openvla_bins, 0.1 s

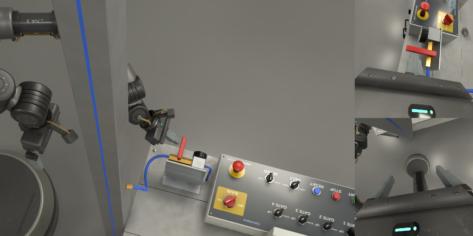R -319 62 1206, -8 44 90, -25 86 -44, 110. L -3 78 1691, 62 49 61, -25 86 -45, 0. Camera 2411, 8 -44 -90

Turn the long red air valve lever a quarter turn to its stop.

128 128 128 128 128 128 255 116 120 119 129 128 129 93
